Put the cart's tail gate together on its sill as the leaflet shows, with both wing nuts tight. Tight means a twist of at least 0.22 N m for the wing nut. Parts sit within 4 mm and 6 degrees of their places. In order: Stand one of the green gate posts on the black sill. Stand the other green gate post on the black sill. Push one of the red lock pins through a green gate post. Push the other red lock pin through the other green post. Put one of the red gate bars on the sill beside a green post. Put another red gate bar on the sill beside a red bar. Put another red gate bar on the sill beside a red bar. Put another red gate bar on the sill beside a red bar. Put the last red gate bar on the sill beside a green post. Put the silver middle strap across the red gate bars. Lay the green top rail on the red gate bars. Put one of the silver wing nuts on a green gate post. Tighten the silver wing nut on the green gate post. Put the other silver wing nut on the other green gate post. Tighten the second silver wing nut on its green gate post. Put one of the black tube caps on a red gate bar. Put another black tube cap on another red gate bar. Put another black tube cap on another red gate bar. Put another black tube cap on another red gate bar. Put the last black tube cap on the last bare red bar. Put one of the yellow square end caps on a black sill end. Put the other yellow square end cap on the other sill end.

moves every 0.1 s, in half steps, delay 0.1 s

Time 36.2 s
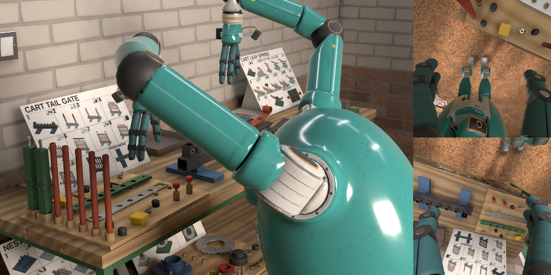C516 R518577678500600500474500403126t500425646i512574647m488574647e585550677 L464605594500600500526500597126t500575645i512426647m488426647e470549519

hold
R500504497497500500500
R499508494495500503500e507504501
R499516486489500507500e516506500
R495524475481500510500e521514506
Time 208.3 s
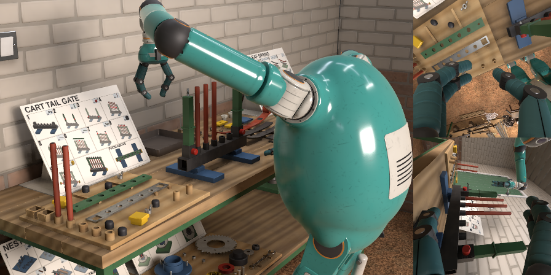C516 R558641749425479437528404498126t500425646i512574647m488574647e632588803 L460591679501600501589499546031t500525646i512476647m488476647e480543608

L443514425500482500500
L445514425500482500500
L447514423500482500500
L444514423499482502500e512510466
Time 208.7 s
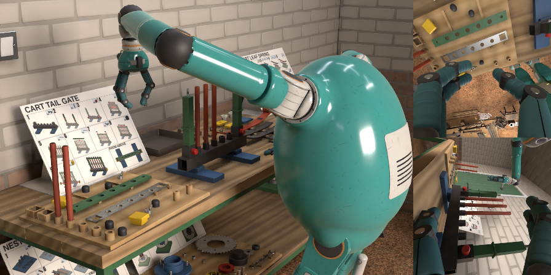C516 R558641749425479437528404498126t500425646i512574647m488574647e632588803 L447594663500600501582499557031t500525646i512476647m488476647e482548597

L441514424499482502500
L438516421499484502500
L438520418498484499500
L438516418500482500500
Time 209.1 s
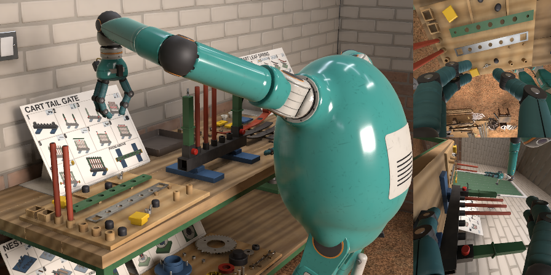C516 R558641749425479437528404498126t500425646i512574647m488574647e632588803 L434597645500600501574500568031t500525646i512476647m488476647e484551591

L442516419499482502500
L444516423499484502500
L443514428499484502500
L449512436500488500500
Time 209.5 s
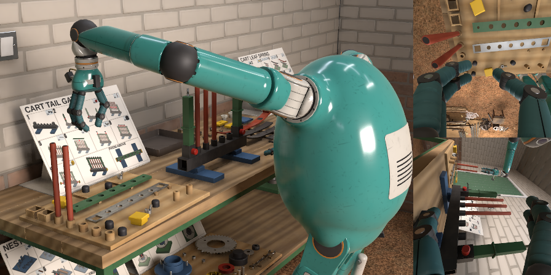C516 R558641749425479437528404498126t500425646i512574647m488574647e632588803 L421601628500600500564499577031t500525646i512476647m488476647e484554588

L457510445500492500500e491500514
L469510456499494502500
L478508470
L486508479
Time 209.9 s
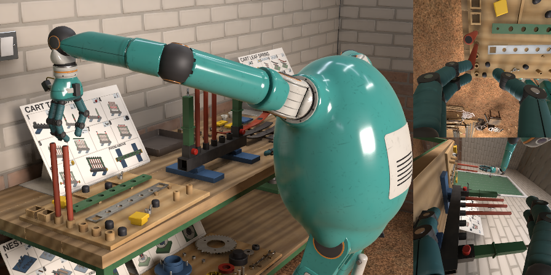C516 R558641749425479438528404499126t500425646i512574647m488574647e632588803 L412603615501600500558499581031t500525646i512476647m488476647e482555591

L492512488
L497512495
L498508499
L500504500
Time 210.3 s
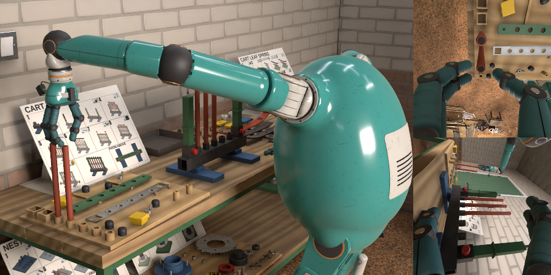C516 R558641749425479437528404498126t500425646i512574647m488574647e632588803 L410605612500600500558500581031t500525646i512476647m488476647e481556591

hold
hold
hold
L500504500
L501510498t500499500m500501500
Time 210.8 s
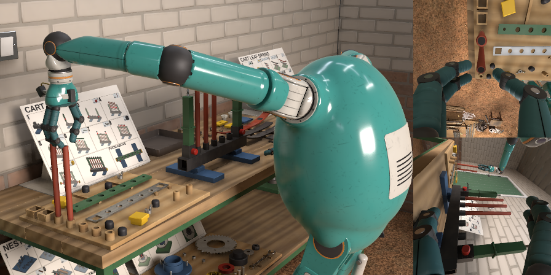C516 R558641749425479437528404498126t500425646i512574647m488574647e632588803 L410606612500600500558500581031t500525646i512476647m488476647e481556591

L501514498i500501500
L498516499
L497516500t500499500m500501500
L499514502i500501500
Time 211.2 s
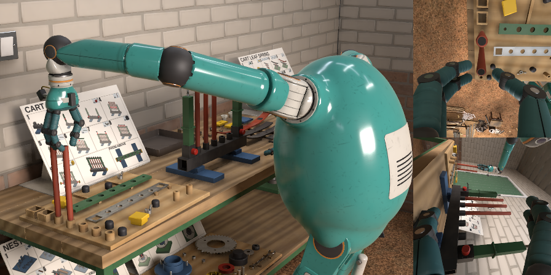C516 R558641749425479437528404498126t500425646i512574647m488574647e632588803 L410609612500600500558500581030t500524646i512477647m488477647e481557591

L499510502
hold
L500502500
hold
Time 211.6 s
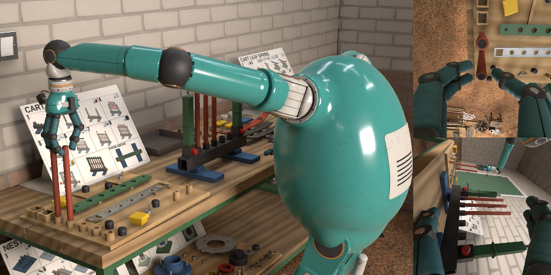C516 R558641749425479437528404498126t500425646i512574647m488574647e632588803 L410611612500600500558500581028t500523646i512478646m488478647e481557591

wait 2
L501504498t500497499i500502499m500503499
L501506496t500492497i500506498m500507498
L500506497t500495500i500505500m500505500
L500502500i500503501m500504501
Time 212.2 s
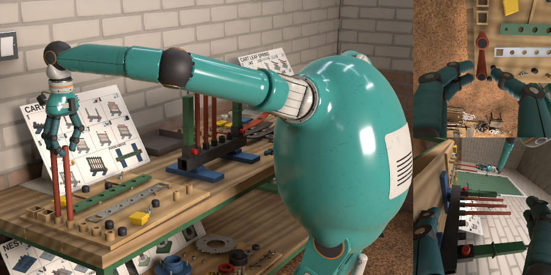C516 R558641749425479437528404498126t500425646i512574647m488574647e632588803 L410612612500600500558500581023t500521645i512480646m488480646e481558590

Lt500499502i500502501m500503501
Lt500497500i500504500m500505500
Lt500495500i500505500m500506500
Lt500495500m500505500
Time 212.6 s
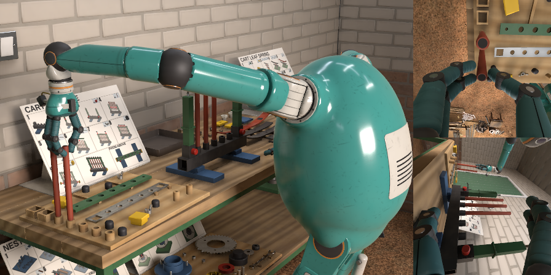C516 R558641749425479437528404498126t500425646i512574647m488574647e632588803 L410612612500600500558500581016t500517646i512484646m488485647e481558590

Lt500496500i500504500m500505500
Lt500501500i500505500m500506500
Lt500496498i500503499m500504498
Lt500487494i500508496m500509495
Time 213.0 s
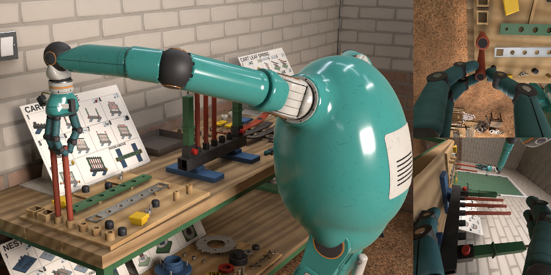C516 R558641749425479437528404498126t500425646i512574647m488574647e632588803 L410612612500600500558500581008t500514646i512487647m488490647e481558590

Lt500479490i500513494m500512494
Lt500479489i500514493m500513493
Lt500481490i500515493m500513494
hold
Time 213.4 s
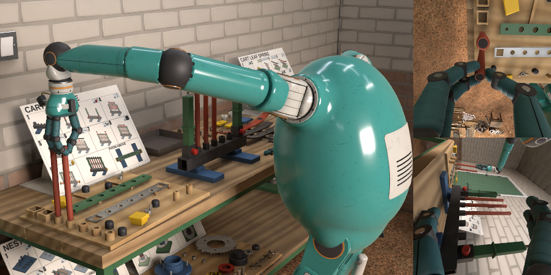C516 R558641749425479437528404498126t500425646i512574647m488574647e632588803 L410612612500600500558500581003t500511644i512489646m488493645e481558590

Lt500482491i500516493m500510496
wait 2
L501494498
L501490498
L500482500
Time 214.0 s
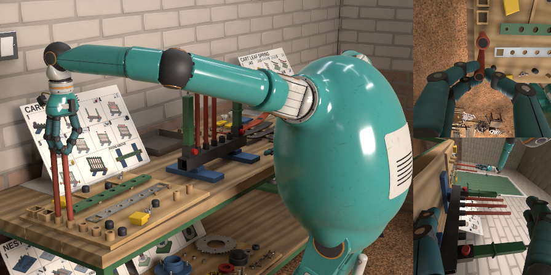C516 R558641749425479437528404498126t500425646i512574647m488574647e632588803 L410612612500600500558500581002t500510644i512488646m488494645e481558590

L500476500
L502468501
L503466503
L507464511500502500500
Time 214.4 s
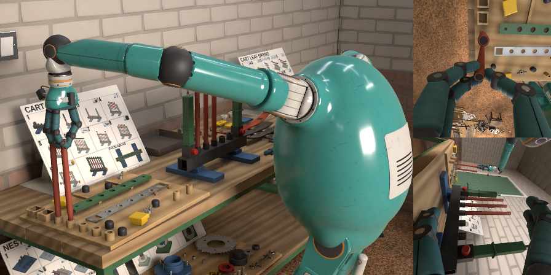C516 R558641749425479437528404498126t500425646i512574647m488574647e632588803 L410607611500600500558500581002t500510644i512488646m488494645e481557591

L512464520500504500500
L522470539500510500500i500517492m500509496
L530478555498514499500
L538484567500516497500
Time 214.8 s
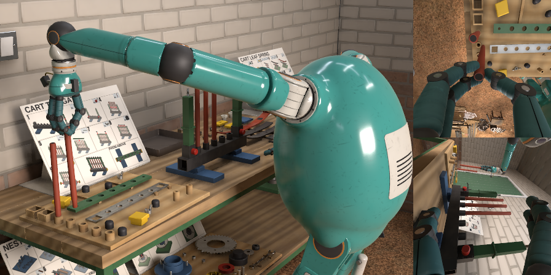C516 R558641749425479437528404498126t500425646i512574647m488574647e632588803 L413600616500600500561500579001t500510644i512488646m488494645e482554591

L542484575501516498500
L545486575500518500500e505486504
L545488575500518500500
L548488578501518498500
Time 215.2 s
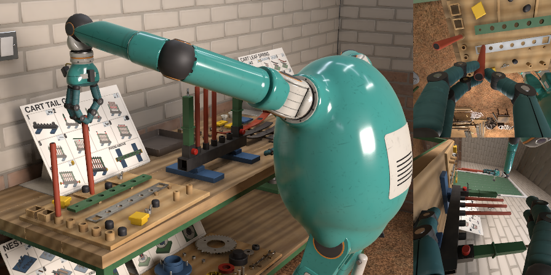C516 R558641749425479437528404498126t500425646i512574647m488574647e632588803 L421596631500600500571500571001t500510644i512488646m488494645e483552591

L548492578501518498500
L548486578501520498500
L549484579500520500500e496482527
L551484583500522500500
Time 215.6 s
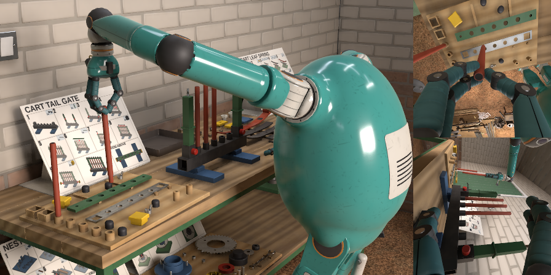C516 R558641749425479437528404499126t500425646i512574647m488574647e632588803 L432594649500600500580500560001t500510644i512488646m488494645e482550595

L553486584502526501500
L549492586502528501500
L544488585500528503500
L546484583500530503500e493478553
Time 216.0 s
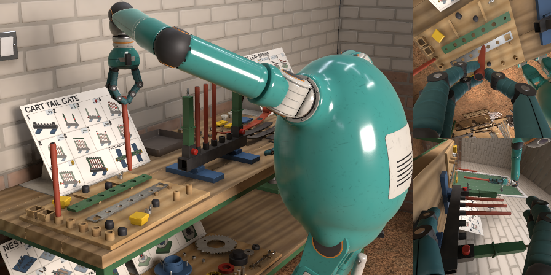C516 R558641749425479437528404499126t500425646i512574647m488574647e632588803 L443591667499600500590501544001t500510644i512488646m488494645e480547603

L548482583499530502500
L550482584499530502500i500518491
L548476583503528503500
L528492551502518501500
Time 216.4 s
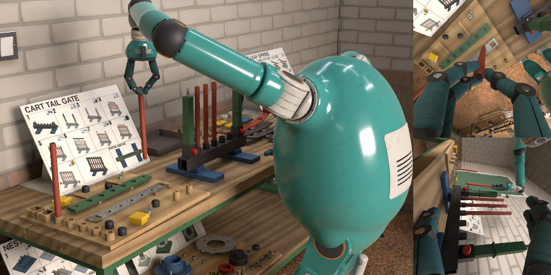C516 R558641749425479438528404498126t500425646i512574647m488574647e632588803 L453587685497600499597503522001t500510644i512488646m488494645e478543616

hold
L498500499m500508497
hold
L505498507500502500500
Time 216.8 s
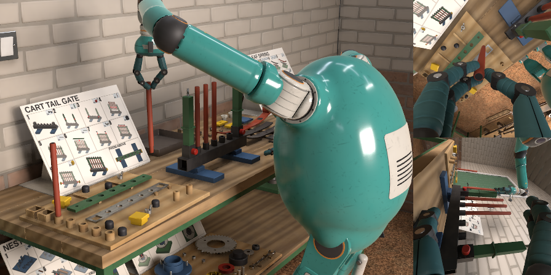C516 R558641749425479437528404498126t500425646i512574647m488574647e632588803 L457587692497600500599503515001t500510644i512488646m488494645e478542621

L522494539500512500500
L540492571499522502500e506486562
L549490589500526503500
L552486589500526503500
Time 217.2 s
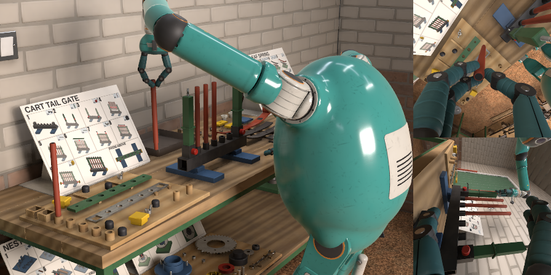C516 R558641749425479437528404498126t500425646i512574647m488574647e632588803 L461586700496600500600504506001t500510644i512488646m488494645e479541628

L551494580499520502500
L547494572502512501500
L548494565e520488560
L549496563
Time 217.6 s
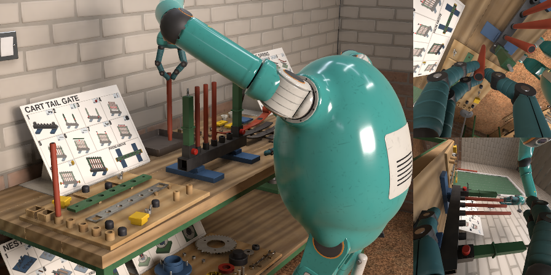C516 R558641749425479437528404499126t500425646i512574647m488574647e632588803 L472584718495600501599505491001t500510644i512488646m488494645e481539644

L549498563
L546500563
L546502563
L548502562
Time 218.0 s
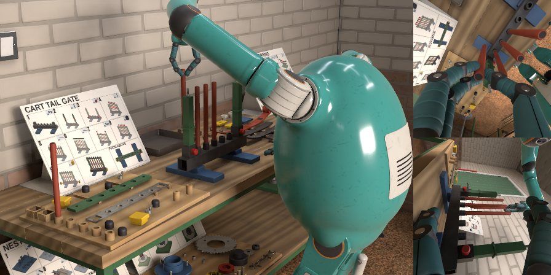C516 R558641749425479437528404498126t500425646i512574647m488574647e632588803 L482583732495600501599505491001t500510644i512488646m488494645e487538657

L549500560
L549496560
L549496560
L547498559e552502560
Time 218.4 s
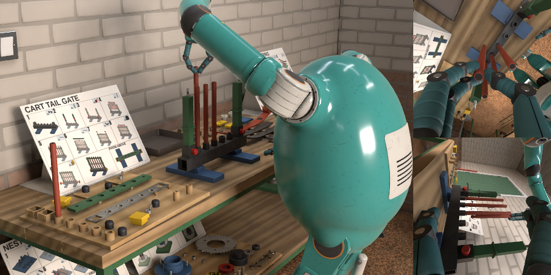C516 R558641749425479437528404498126t500425646i512574647m488574647e632588803 L493583745495600501599505491001t500510644i512488646m488494645e494539671

L545498552i500519491m500507497
L542494540
L541496516
L539500496
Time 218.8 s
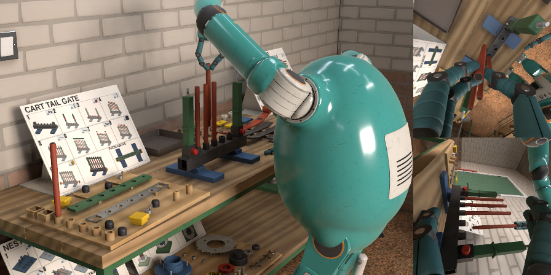C516 R558641749425479437528404498126t500425646i512574647m488574647e632588803 L503583756495600501599505491001t500510644i512488646m488494645e505540683

L536502481
L533502475
L525502479
L519504487
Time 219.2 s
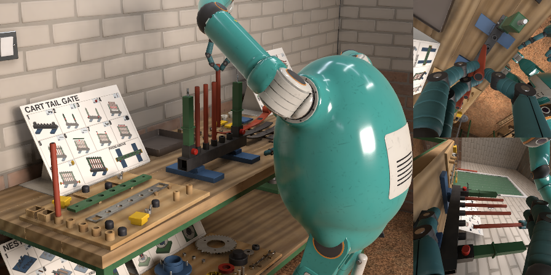C516 R558641749425479437528404498126t500425646i512574647m488574647e632588803 L511583754495600501599506491001t500510644i512488646m488494645e504537680

L511506493
L505504497
hold
L500500500
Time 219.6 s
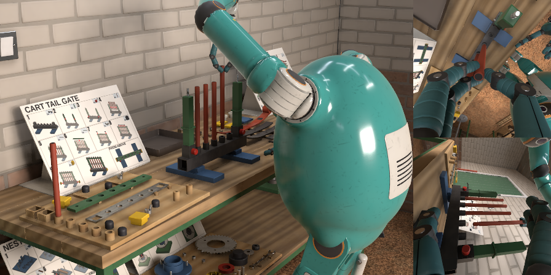C516 R558641749425479437528404498126t500425646i512574647m488574647e632588803 L514584752495600501599505491001t500510644i512488646m488494645e503536678

hold
hold
L500502500
L500504500
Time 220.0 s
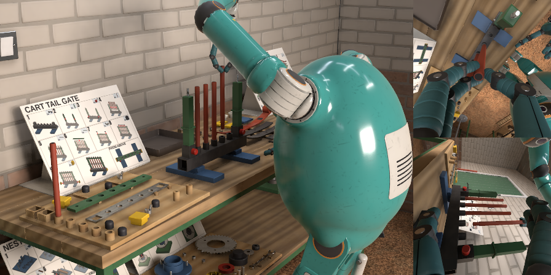C516 R558641749425479437528404498126t500425646i512574647m488574647e632588803 L514585752495600501599505491001t500510644i512488646m488494645e503536678

L500506500499500502500
L500508500i500520490
L502508501
L500508500
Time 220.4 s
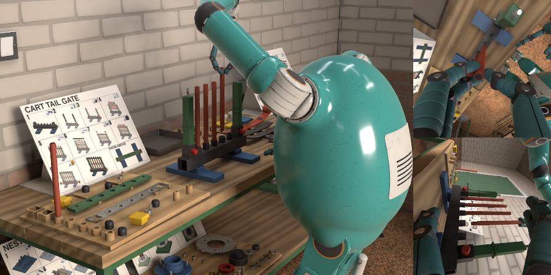C516 R558641749425479437528404498126t500425646i512574647m488574647e632588803 L514586752494600501599506491001t500510644i512488646m488494645e503537678

L501508498
L500508497497500500500
L498508499
L500508500
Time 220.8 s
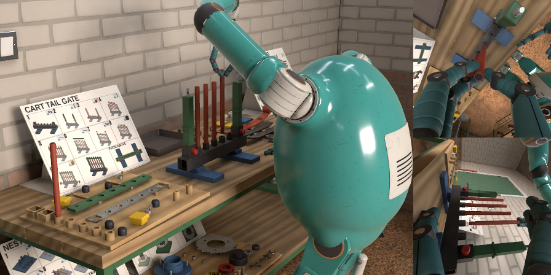C516 R558641749425479437528404498126t500425646i512574647m488574647e632588803 L514588751494600500599506491001t500510644i512488646m488494645e502538679

L500508500
L500508500
L500506500
L501504498499500502500
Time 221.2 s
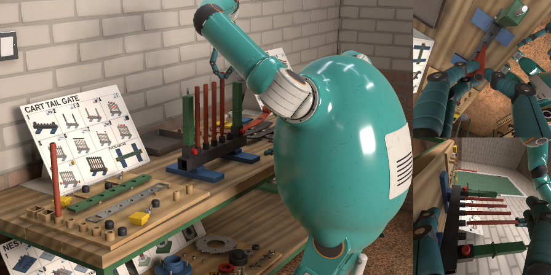C516 R558641749425479437528404498126t500425646i512574647m488574647e632588803 L514590752494600500599506491001t500510644i512488646m488494645e502538679

hold
hold
hold
L500500503
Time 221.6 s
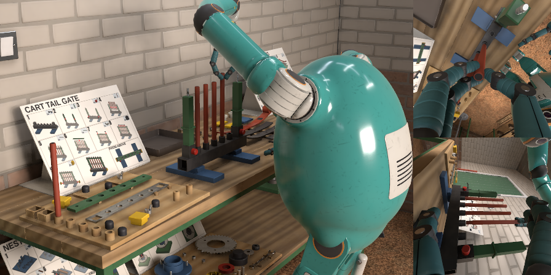C516 R558641749425479437528404498126t500425646i512574647m488574647e632588803 L514590751493600499599507491001t500510644i512488646m488494645e502538679

hold
L500500503
L500498503
hold
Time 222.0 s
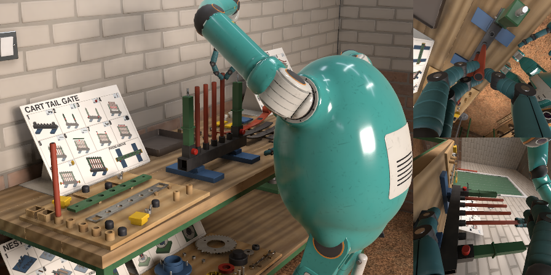C516 R558641749425479437528404498126t500425646i512574647m488574647e632588803 L514591752493600499599507491001t500510644i512488646m488494645e502539680

Lt500483492m500506498
hold
hold
hold
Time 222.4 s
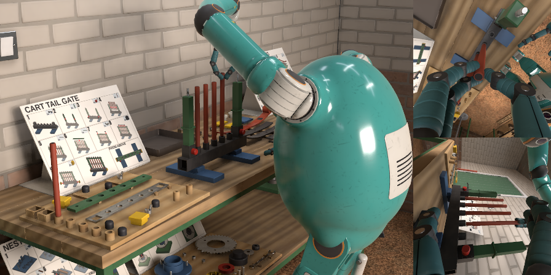C516 R558641749425479437528404498126t500425646i512574647m488574647e632588803 L514590752493600499599507491001t500510644i512488646m488494646e502539680

L499500502
L497502500
L497506500
L498506499
L500508500
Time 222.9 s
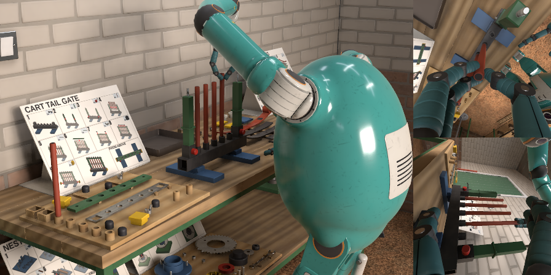C516 R558641749425479437528404498126t500425646i512574647m488574647e632588803 L513591752493600499599507491001t500509644i512488646m488494646e502539680

L500510500i500521489
L500500500
hold
L499500502
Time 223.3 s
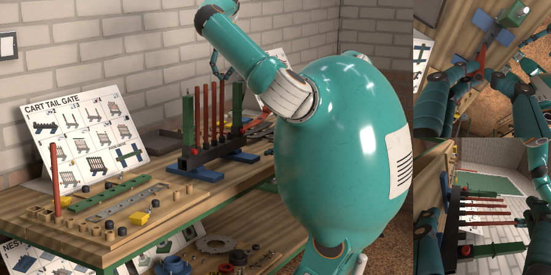C516 R558641749425479437528404498126t500425646i512574647m488574647e632588803 L513591752493600499599507491001t500509644i512488646m488494646e502539680

hold
hold
hold
L500496500
L501494498
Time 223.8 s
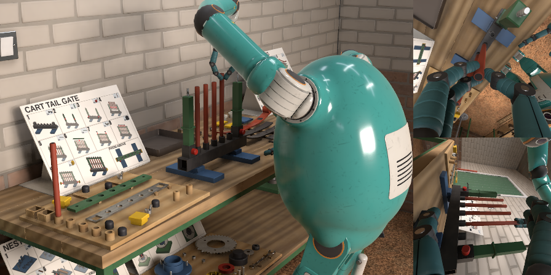C516 R558641749425479437528404498126t500425646i512574647m488574647e632588803 L513591752493600499599507491001t500510644i512488646m488494646e502539680

L503490497
L501488496
L501488496
L501492498
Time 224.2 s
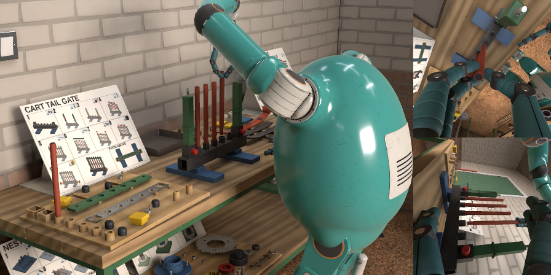C516 R558641749425479437528404498126t500425646i512574647m488574647e632588803 L514589752493600499599507491001t500510644i512488646m488494646e502538679

L503498500
L502504501
L500506500
L501506498
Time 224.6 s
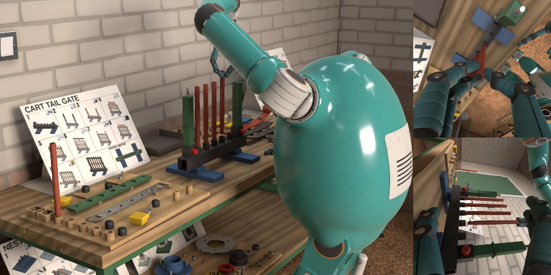C516 R558641749425479437528404498126t500425646i512574647m488574647e632588803 L514589752493600499599507491001t500510644i512488646m488494646e502538679

hold
hold
hold
L500502500
L497504500
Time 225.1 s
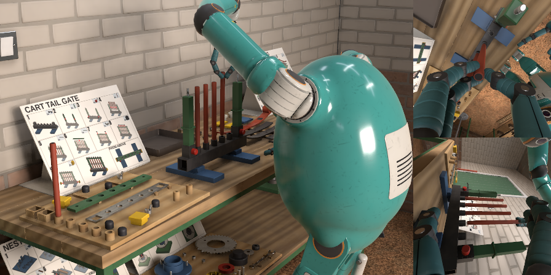C516 R558641749425479437528404498126t500425646i512574647m488574647e632588803 L514589751493600499599507491001t500510644i512488646m488494646e502538679

L497504500
L499504502
L502504501
L500506500
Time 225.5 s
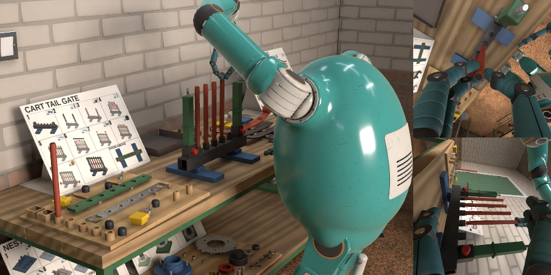C516 R558641749425479437528404498126t500425646i512574647m488574647e632588803 L514590752493600499599506491001t500510644i512488646m488494646e502539679

L500506500
L500506500
L500506500
L500506500
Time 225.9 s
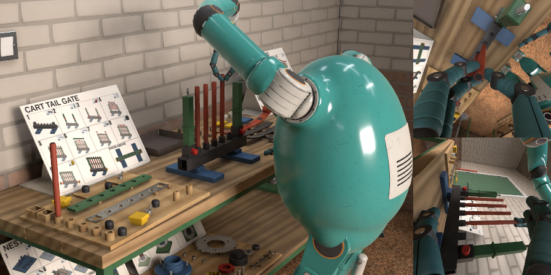C516 R558641749425479437528404498126t500425646i512574647m488574647e632588803 L514592752493600499599506491001t500510644i512488646m488494646e501539679

L500506500
L500506500
L499506502
L499508502
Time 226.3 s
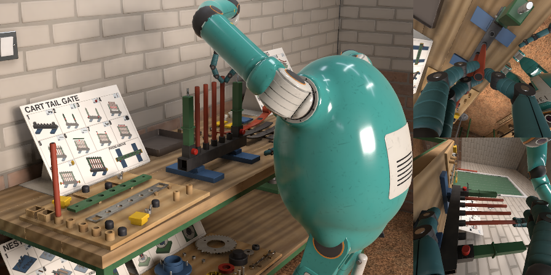C516 R558641749425479437528404498126t500425646i512574647m488574647e632588803 L514593752493600499599507491001t500510644i512488646m488494646e501540679

L500508500
L501508498
L500508497
L498506499
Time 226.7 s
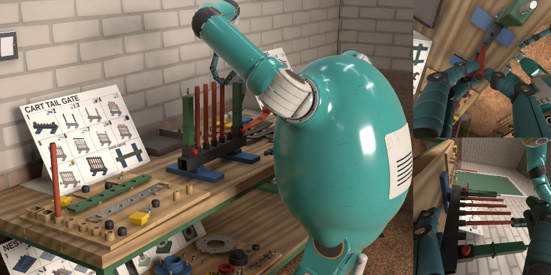C516 R558641749425479437528404498126t500425646i512574647m488574647e632588803 L514595752493600499599507491001t500510644i512488646m488494646e500541680

L500502500
hold
hold
L500502500
L500504500
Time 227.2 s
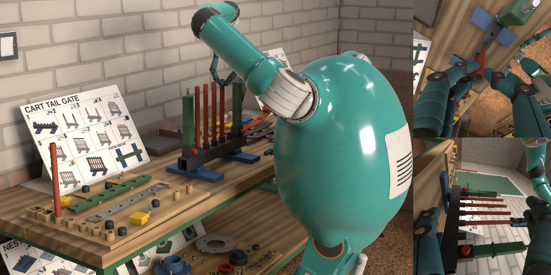C516 R558641749425479437528404498126t500425646i512574647m488574647e632588803 L514596752493600499599507491001t500510644i512488646m488494646e500541679

L500506500
L500508500
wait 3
L500506500
hold
hold
L500500500
hold
hold
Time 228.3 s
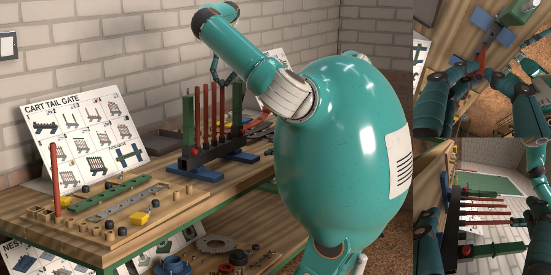C516 R558641749425479437528404498126t500425646i512574647m488574647e632588803 L514596752493600499599507491001t500510644i512488646m488494646e500541679

L500500500
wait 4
Lt500488494i500516492m500503498
Lt500496498i500505498m500501499
Lt500501500i500499500m500499500
Lt500502500i500498500m500498500
Lt500503500i500497500m500496500
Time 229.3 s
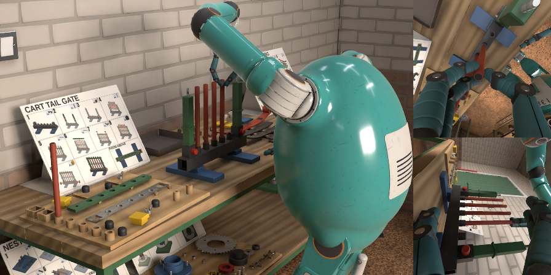C516 R558641749425479437528404498126t500425646i512574647m488574647e632588803 L514596752493600499599507491003t500510645i512487646m488494646e500541679

Lt500505500i500497500m500494500
Lt500510500i500492500m500485501
Li500491500m500486501
Lt500506501i500496500m500491501
